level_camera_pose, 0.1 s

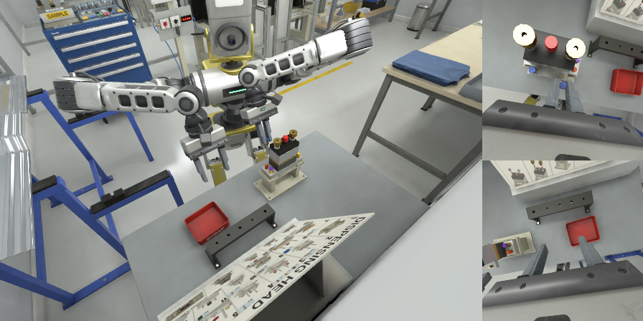R -96 492 420, 20 94 -28, -83 0 -56, 60. L 60 520 581, 24 91 -35, -83 0 -56, 13. Base. Camera 714, -3 73 68, 100 5 0
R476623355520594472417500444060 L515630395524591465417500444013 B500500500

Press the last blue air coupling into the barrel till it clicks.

L515630395524591465417500444000
